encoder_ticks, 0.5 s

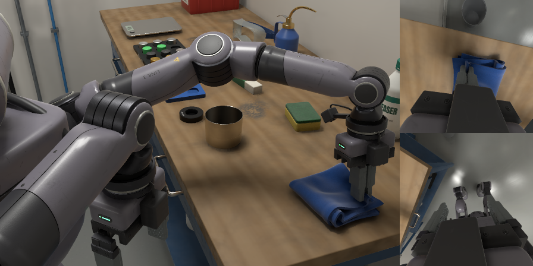R joints 113 3 -80 89 -66 101 -90, 339 34 1013, 0 0 -100, 0 -100 0, 94. L joints -63 140 50 50 125 -80 -43, 582 420 919, 12 -10 -99, -69 -72 -1, 6. Torso joints 255. Camera 604 -294 1464, -38 75 -53, 90 44 -2
3339,2082,1141,3058,1293,3198,1027,94,1327,3637,2613,2617,3473,1142,1559,6,255

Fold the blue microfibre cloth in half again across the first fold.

3339,2082,1141,3058,1293,3198,1027,94,1324,3646,2608,2598,3458,1158,1553,58,255
